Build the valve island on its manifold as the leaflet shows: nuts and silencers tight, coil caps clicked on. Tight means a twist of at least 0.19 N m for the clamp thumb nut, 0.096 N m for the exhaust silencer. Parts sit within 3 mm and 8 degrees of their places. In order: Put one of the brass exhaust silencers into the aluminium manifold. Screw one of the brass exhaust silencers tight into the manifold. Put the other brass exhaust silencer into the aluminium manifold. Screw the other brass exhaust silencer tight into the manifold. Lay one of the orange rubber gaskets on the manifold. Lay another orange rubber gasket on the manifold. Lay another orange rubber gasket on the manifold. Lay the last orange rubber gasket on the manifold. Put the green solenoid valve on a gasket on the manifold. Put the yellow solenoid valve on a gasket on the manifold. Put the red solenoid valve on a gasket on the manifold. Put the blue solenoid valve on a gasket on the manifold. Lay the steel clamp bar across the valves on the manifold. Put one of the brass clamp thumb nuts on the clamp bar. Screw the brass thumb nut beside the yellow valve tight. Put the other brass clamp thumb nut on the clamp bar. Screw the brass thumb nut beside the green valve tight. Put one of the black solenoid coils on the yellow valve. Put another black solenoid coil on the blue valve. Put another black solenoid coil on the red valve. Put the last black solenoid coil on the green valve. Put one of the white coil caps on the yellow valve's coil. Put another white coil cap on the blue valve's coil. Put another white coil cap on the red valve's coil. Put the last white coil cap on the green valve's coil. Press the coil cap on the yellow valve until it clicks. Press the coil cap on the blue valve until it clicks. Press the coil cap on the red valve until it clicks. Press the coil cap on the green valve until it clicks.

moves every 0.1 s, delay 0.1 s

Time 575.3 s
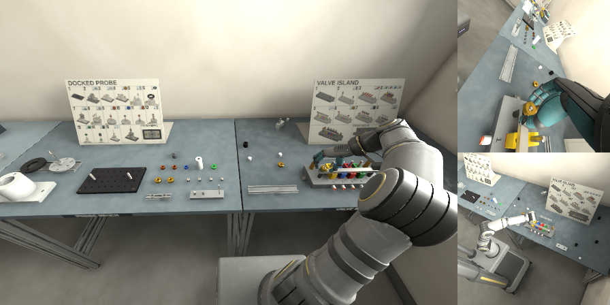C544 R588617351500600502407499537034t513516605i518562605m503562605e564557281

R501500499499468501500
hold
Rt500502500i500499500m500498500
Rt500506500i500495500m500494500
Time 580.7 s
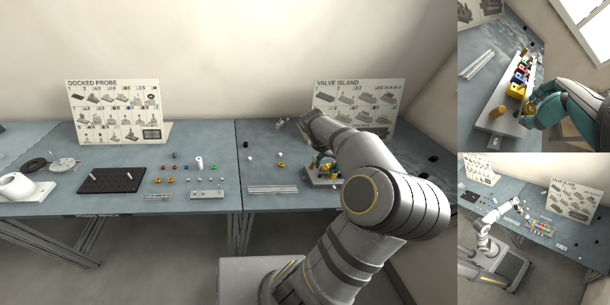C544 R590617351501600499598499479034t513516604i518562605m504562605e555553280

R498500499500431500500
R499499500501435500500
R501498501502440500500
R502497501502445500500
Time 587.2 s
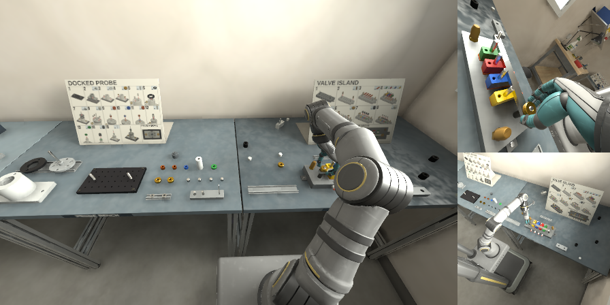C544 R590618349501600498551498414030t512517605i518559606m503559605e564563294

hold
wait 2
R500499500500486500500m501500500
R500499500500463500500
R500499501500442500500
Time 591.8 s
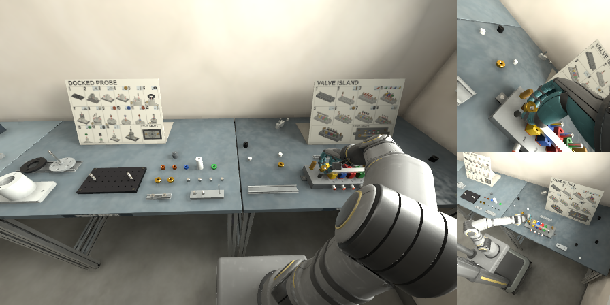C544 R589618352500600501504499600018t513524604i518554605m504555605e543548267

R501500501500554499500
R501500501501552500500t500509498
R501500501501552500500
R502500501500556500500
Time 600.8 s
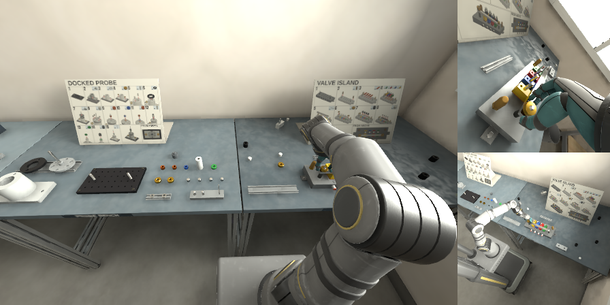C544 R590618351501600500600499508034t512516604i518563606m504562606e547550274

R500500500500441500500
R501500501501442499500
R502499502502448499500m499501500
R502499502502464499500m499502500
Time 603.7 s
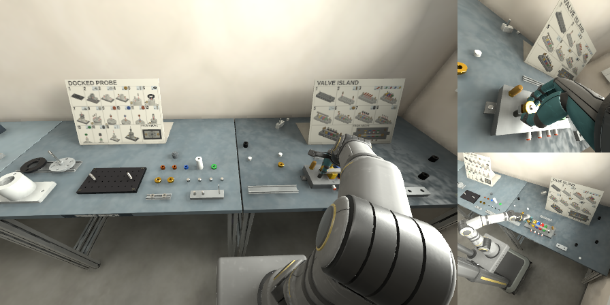C544 R590618351502600501555498584021t513521605i518555606m504555605e536548264

R500500500499523500500t500501500i499497499m500499500
R501500500500531500500t501516496i499487497m500496498
R501500500500535500500t503530488i499478492m500491495
R501500500500532500500t505538481i499472487m500486493
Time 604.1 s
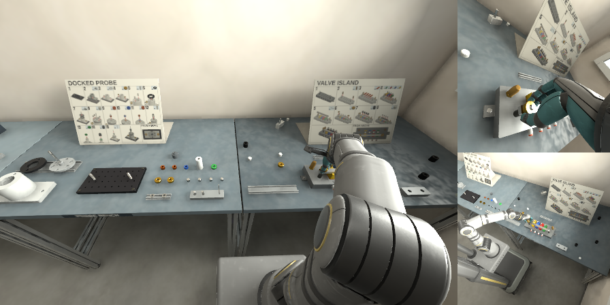C544 R590618351501600500570499571020t513522605i517554606m504554606e536548265

R501499500500529500500
R502499499500525499500i500473487
R502499499500522499500
R502499499500520499500t510536481
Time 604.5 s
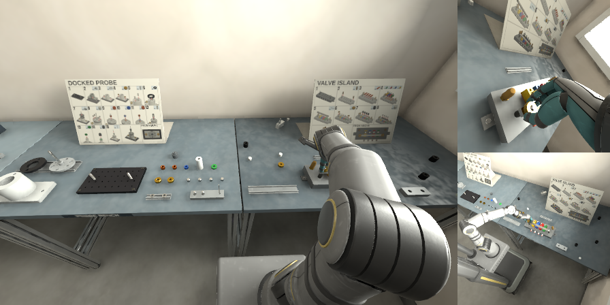C544 R590618351501600500590499544016t508524604i518552605m503553605e539548267

R502499499500519500500
R502499498500519500500t513536481
R502499498500519500500
R502499498500519500500
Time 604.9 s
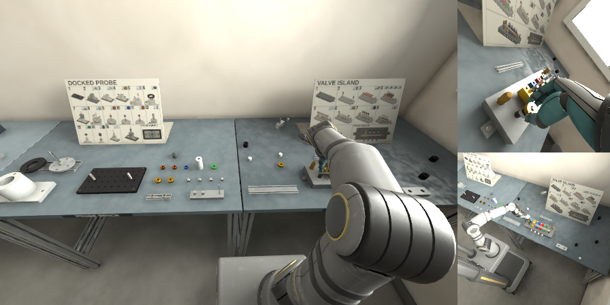C544 R590618351502600500597498523015t506524604i518551605m503553605e543549270

R501499498499518500500
R501499498499513500500t515537480
hold
hold
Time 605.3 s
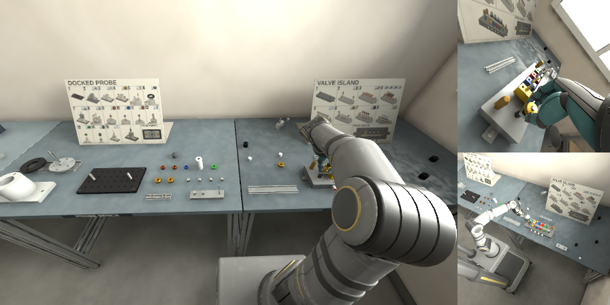C544 R590618351502600500600498504015t506524604i518551605m503554605e547550273

hold
Rt514529488i498481491m501489496
Rt505511498i499493498m500496499
Rt500499500i498501500m500501500
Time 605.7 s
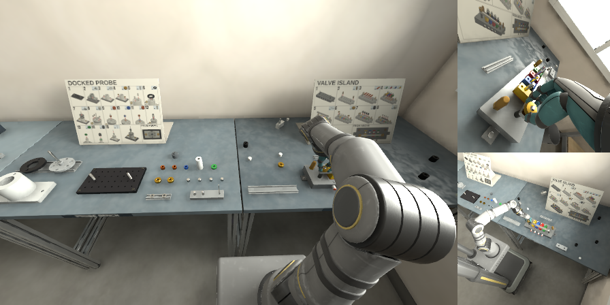C544 R590618351502600499600498502014t507524604i523549605m503553605e547550274

Ri494503500
Rt499498500i497502500m500503500
Ri499501500m500503500
Rt501495500i499505500m500506500
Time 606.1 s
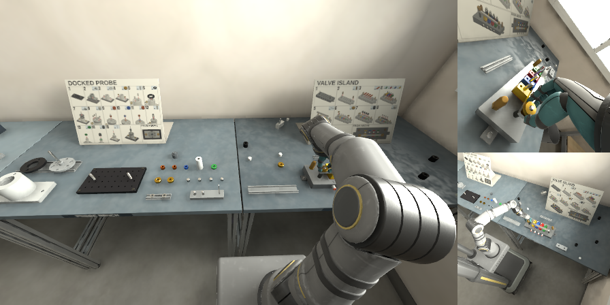C544 R590618351502600499600498502021t506521604i519554606m503555605e547550274

Rt504492500i499510499m500508500
Rt505494500m500506500
Rt505497500i500505500
Rt503500500
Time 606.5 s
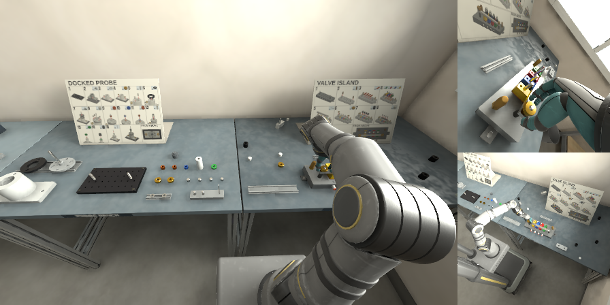C544 R590618351502600499600498501035t510515604i518563605m503563605e547550274

Rt502501500
R501500500500497500500m501500500
R501500500500482500500
R501500500500463500500
R500500499500449501500
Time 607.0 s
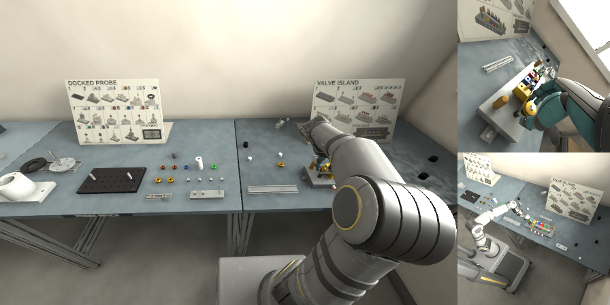C544 R590618351502600499600498507035t512516604i518563605m504563605e546549273

R500500499500444501500
R501499500501446500500
R501499502501449500500
R502499502502460499500
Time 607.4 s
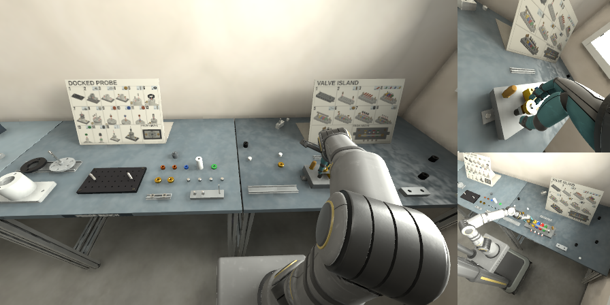C544 R590618351501600499579500562035t512516604i518563605m504562605e537548266

R502499502501476499500
hold
R500500501500497500500i500499500
Rt500504500i500495500m500495500
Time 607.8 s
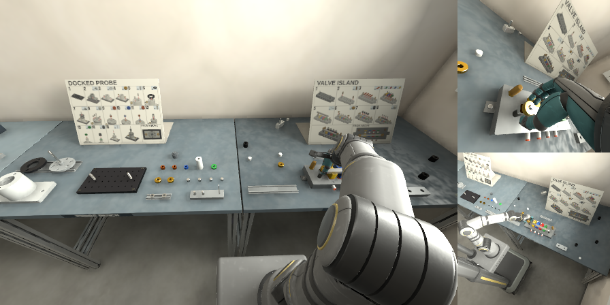C544 R590618352502600501553498585035t512516604i518563605m504563605e537548264

hold
R500500500t500504500i500495500m500495500
Rt500504500i500494500m500495500
Ri500495500m500495500
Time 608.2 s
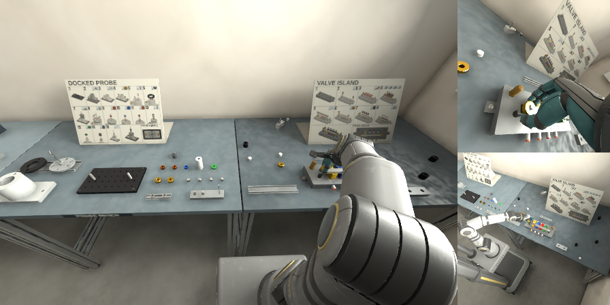C544 R590618352501600501552498585027t512519604i518558605m504558605e537548264

Rt500504500i500494500m500495500
Rt500499500i500499500m500495500
Rm500495500
R501500501500506500500t501509498i499493498m500498499
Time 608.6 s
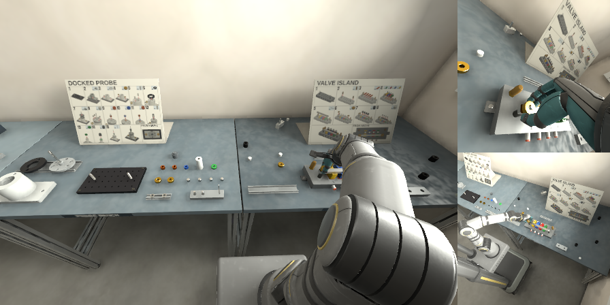C544 R590618352501600501552498585021t512520605i518555606m504553606e537548264

R500500500500515500500t502523493i499483494m500494496
R500500500500524500500t502524492m500494496
R500500500500529500500t503526491i499482493m500492496
R501499500500529500500t504526490i498481492m500491496
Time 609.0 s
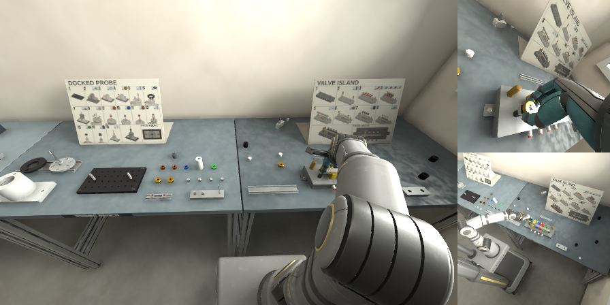C544 R590618351501600501566498575017t511523604i519553605m504552605e536548264

R501499500500527500500t506527490i498480492
R502499500500525500500t508530487i498478490m501489495
R502499499500522500500t510534484i500476489m501488495
R500500500500520500500t510532485i498477489m501491496
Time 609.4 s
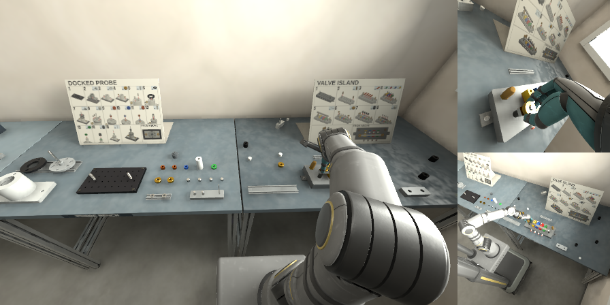C544 R590618351501600500586499552015t508524604i520552605m504551604e537548266

R500500501500518499500t511533484i496477489m500491496
R500500501500518500500t513535482i497475487m500490495
R500499501500518500500i497475487
R500499501500518500500
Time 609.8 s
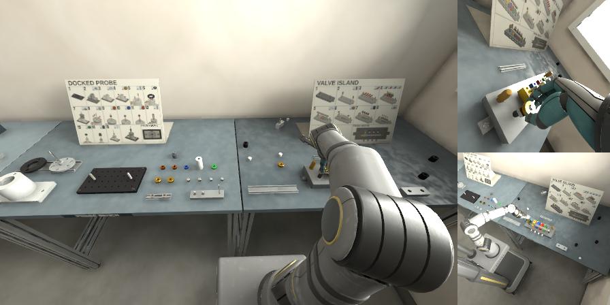C544 R591618351502600500595498532014t506525603i519551605m503550604e540548268

R500499501500518500500
R500499501500515500500t517534482
hold
Rt520534481
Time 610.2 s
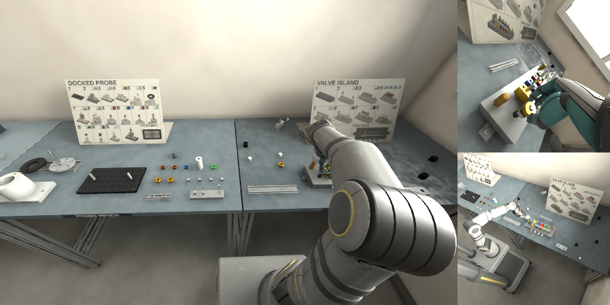C544 R591618351502600500599498514012t503526603i520550605m503551604e544549271

hold
Rt521534481i497475487
hold
Rt515526490i497481491m501493497
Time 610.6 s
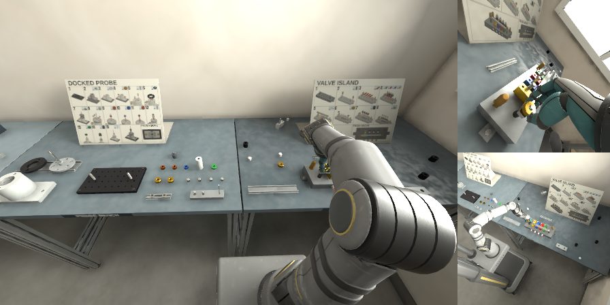C544 R591618351502600500599498512013t503526602i519551605m503551604e544549272

Rt505508498i499494498m500498499
Rt500500499i502500500m500501500
Rt499499500i504500500
Rt500499500i502501500m500503501
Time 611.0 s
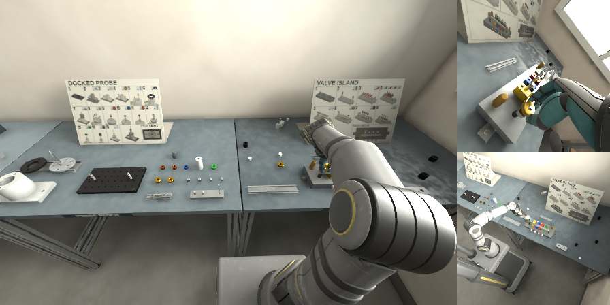C544 R591618351502600500599498512016t503524602i519553605m503551604e544549272

Rt501498500i501501500m500503500
Rt503494500i501505499m500507500
Rt507491501i500510499m500511500
Rt509492502i499508500m500508501
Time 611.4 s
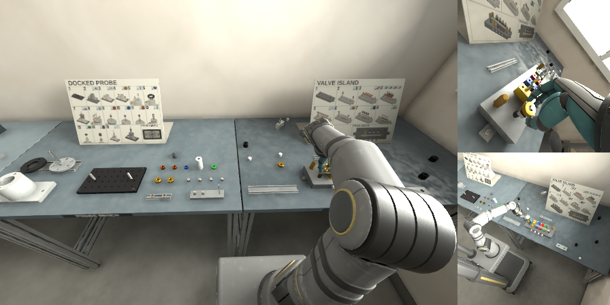C544 R590618351502600500599498512024t504520603i520556605m503556604e545549272

Rt507496502i498505501
R501500500500496500500t504500501
R500500500500480500500
R500501499499462501500
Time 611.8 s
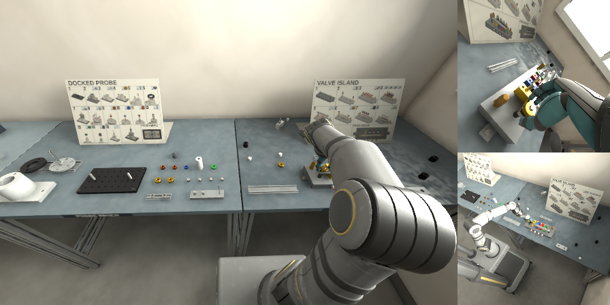C544 R591618351502600500599498514036t512515605i518563606m503563605e544549272

R499500499499448501500
R500500499500444500500
R501499501501445500500
R502499501502448499500
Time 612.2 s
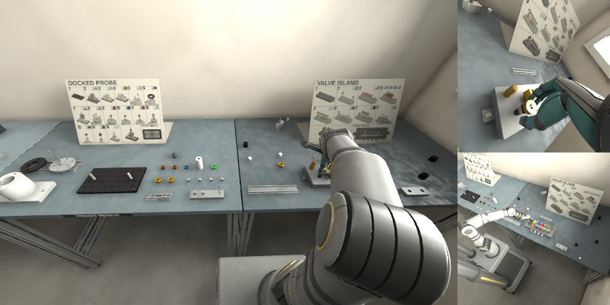C544 R590618351501600499570500571034t512516604i518563606m503562605e536548265

R502499502502462499500m501501500
R502499501502478499500
hold
Rt500502500i500497500m500499500
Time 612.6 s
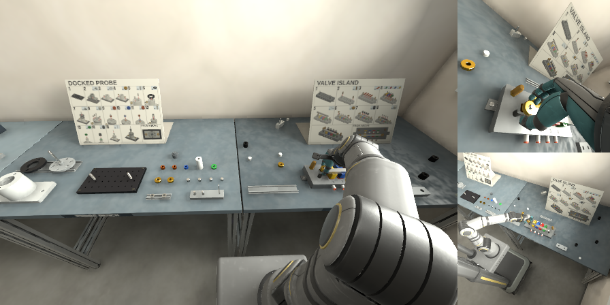C544 R590618351502600502543498590035t512516604i518563606m504563605e538548264

Rt500505500i500493499m500495500
R500500501
Rt500505500i500494500m500495500
Rt500504500i500496500m500495500
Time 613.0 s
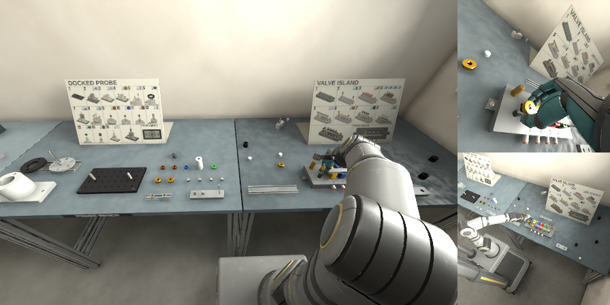C544 R590618352502600502543498590025t512520604i518556605m504558605e538548264

Rt500504500i500496500m500495500
Rt500499500i499500500m500495500
R500500501500508500500m500495500
R500500500499517500500m500495500
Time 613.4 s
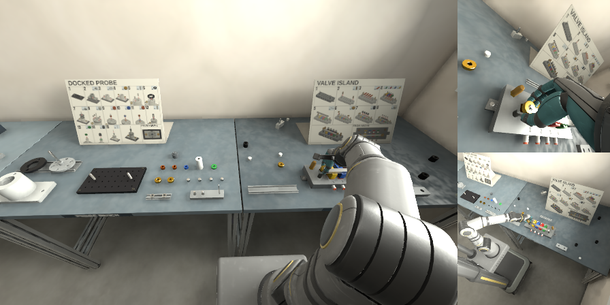C544 R590618352502600502543498590021t512521605i518555606m504554605e538548264

R499500500499525500500t501513497i500492498m500498499
R499500500500529500500t503524493i500485495m500494497
R500500500500529500500t504533486i499478491m500490494
R501500500500527500500t505532485i499478490m500488494
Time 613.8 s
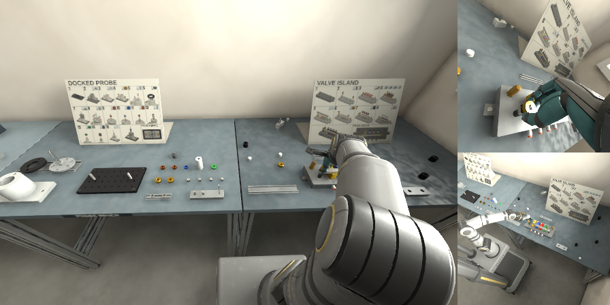C544 R590618351502600501566498575017t511524604i518554605m504553605e536548264

R502500500500524500500t506527489i499480492m500489495
R501499500500521500500
R501499500500519500500t508529487i503479491m501491496
R500500501500518500500t508533484i501477489m501492496
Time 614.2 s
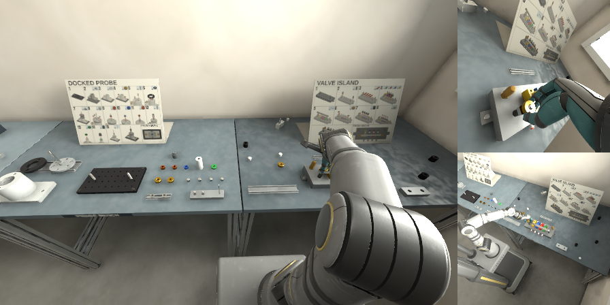C544 R590618351502600500584499555015t509524604i517554605m503550604e537548266

R500500502500518500500t509535482i500475488m501491496
R500499502500519499500
R500499501500519499500t512535482
R500499501500518500500
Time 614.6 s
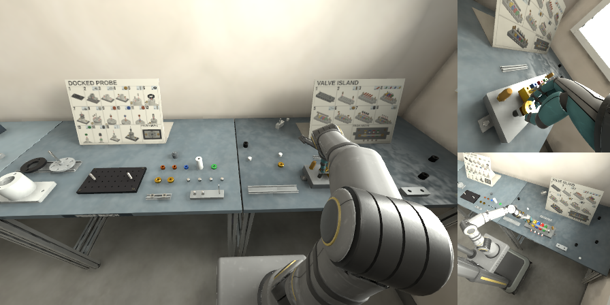C544 R590618351502600500593498536014t506525603i519553605m504550604e539548268

R500500501500513500500
Rt515534482m500490495
R500499501500503500500
R500499501t517534482
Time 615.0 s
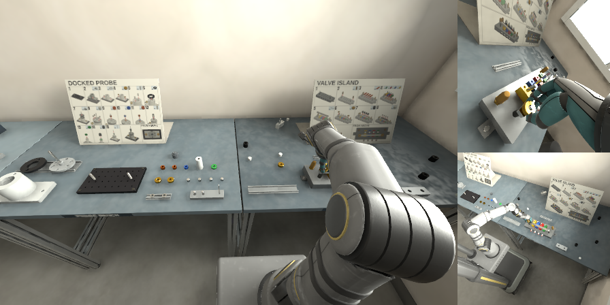C544 R591618351502600500597498522013t505526603i519552605m503550604e542549270

hold
Rt518534481i497476488m501491496
Rt512522492i498485494m501495498
Rt502504499i499497499m500499499
Rt500499500i500501500m500501500
Rt500499500i499502500m500502500
Rt501499500i500502500m500502500
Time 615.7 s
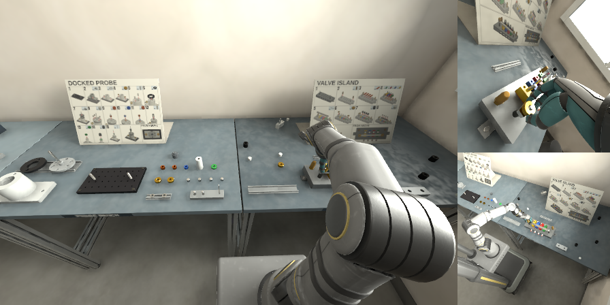C544 R591618351502600500598498522017t504524603i520554605m502552604e542549270

Rt501498500i500502500m500502500
Rt504493500i500508500m500508500
Rt507490501i499509501m501510501
Rt507493501i498506500m501508501
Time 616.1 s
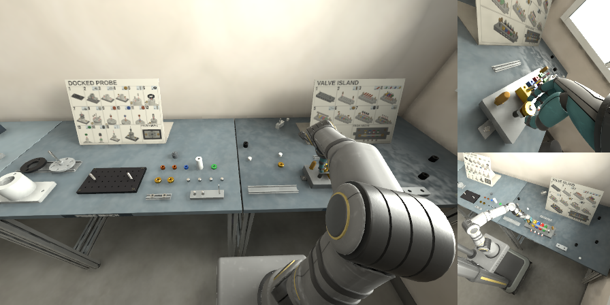C544 R590618351502600500598498522025t506520603i520559605m502556604e542549270

Rt505497501
R500500500500493500500
R500501500500476501500t501501500m500501500
R500501500500459501500t501501500
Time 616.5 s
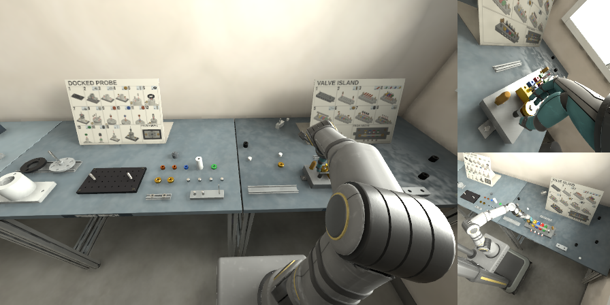C544 R590618351502600500597498526035t512515604i518563605m503562605e542549270

R500500500500450500500
R501499500501448500500
R502499501501450499500
R502499501501451500500
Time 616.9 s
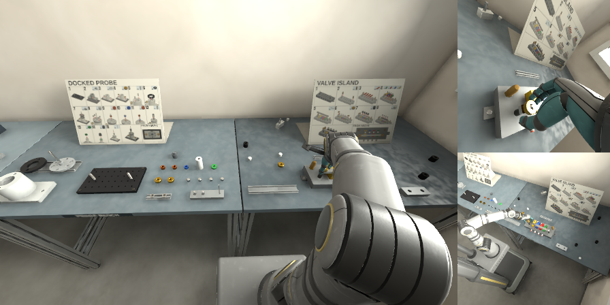C544 R590618351501600500569500573035t512516604i518563605m503563605e537548265

R502500502501461499500
R501500502501476500500
hold
R500500501500497500500
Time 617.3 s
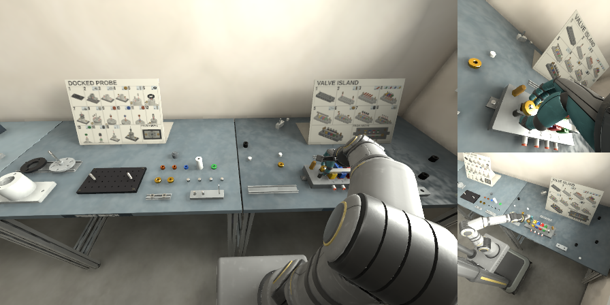C544 R590618352501600502534498594035t512516604i518563605m503563605e539548265

Rt500505500i500496500m500495500
hold
Ri500496500m500495500
Rt500504500i500496500m500495500
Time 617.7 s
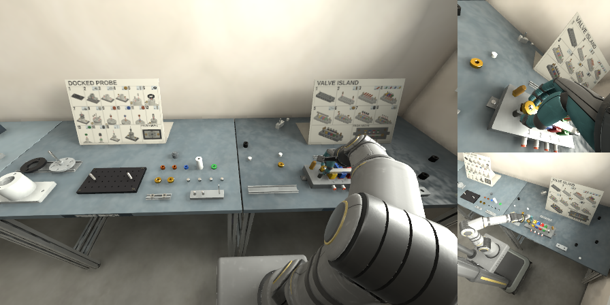C544 R590618352501600502533498594027t513519604i518559605m503559605e539548265

R500500500i500496500m500495500
Rt500501500i500496500m500495500
Rt500498500i500496500m500495500
Ri500500501m500495500
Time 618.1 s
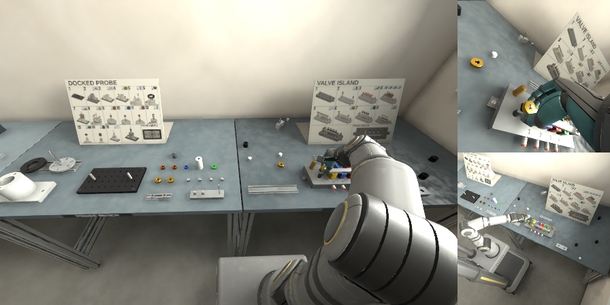C544 R590618352501600502533498594021t513521604i518556605m503553605e539548265

R500500500500506500500t500501500i500499500m500499500
R500500500500515500500t501516496i499491497m500496498
R500500500500524500500t503529490i499482493m501492496
R500499500500528500500t504532486i499479491m501490495
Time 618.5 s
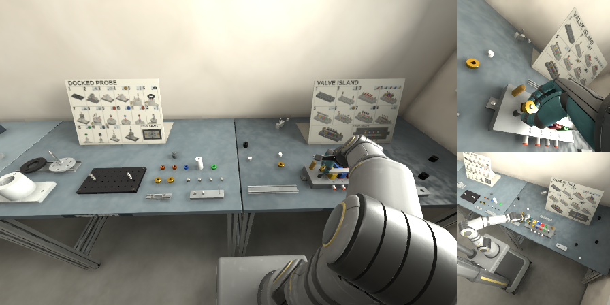C544 R590618351501600501542498591018t512523604i518554605m503551605e539548264

R500499501500529500500t505532485i499479490m501489494
R500499501500527500500t508534483i499476489m500488494
R500499501500525500500
R500499501501522500500
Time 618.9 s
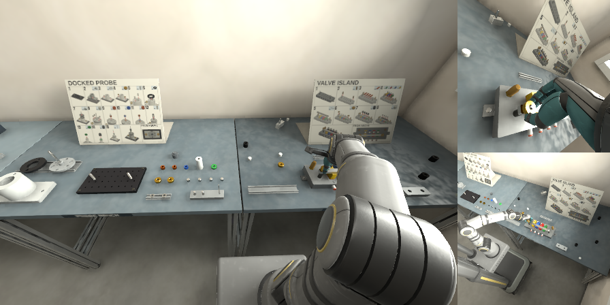C544 R590618351501600500568499573014t508525603i515554605m503550604e537548264

R499499502501520500500t511533483m501492496
R499499502500518500500
R499499502500518500500
R498499502500518500500
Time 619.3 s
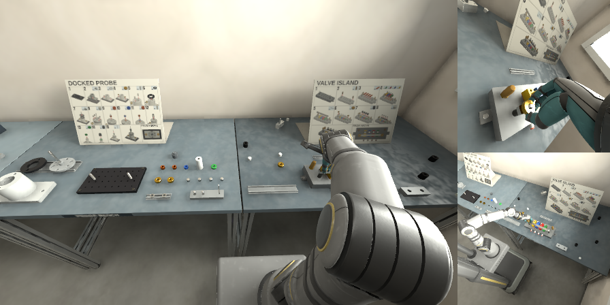C544 R591618351502600500583498556012t506526603i517553605m503547603e537548266

R498499502500518500500t514532483m501494497
R498499502500518500500
R498498503500515500500t517531484i499476489
hold
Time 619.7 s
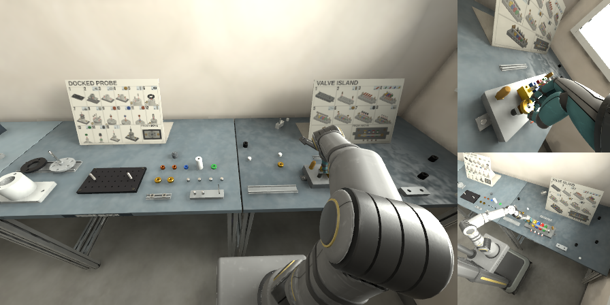C544 R591618350502600500593498537005t505531601i517553605m504544601e539548268

Rt516527485i500476488m500499500
hold
Rt517527485m500500501
hold
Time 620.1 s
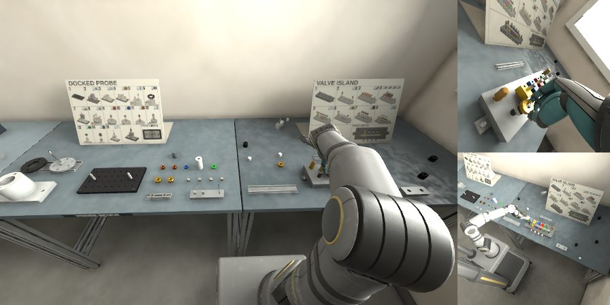C544 R591618350503600500595498531004t505531601i516552604m504543602e540548269

Rt513520491i501483493
Rt504506498i501495498
Rt500499500i500501500m500501499
Ri499501500
Rt502499500i499502500m500502500
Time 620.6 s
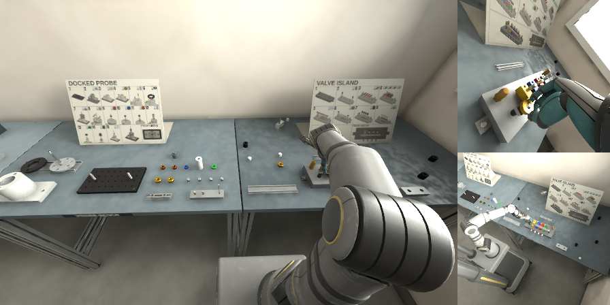C544 R591618350503600500595498532007t504529601i517553605m504544602e540548269

Rt502499500i499502500m500502500
Rt504493501i499506500m500509501
R498500504t508488502i500510500m500515501
Rt511487503i501508501m501518502
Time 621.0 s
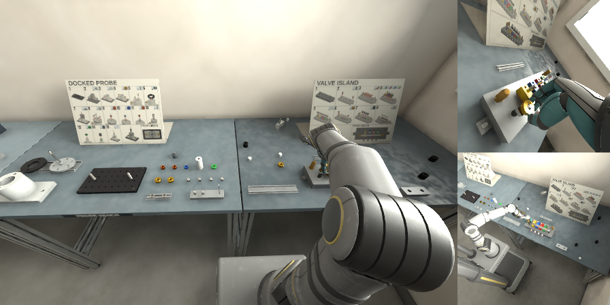C544 R591618350503600500595498532014t503526602i516556605m503548603e540548269

Rt512489502i502504501
Rt504497501i501499500m500504501
R500500500t500501500i501498500m500499501
hold
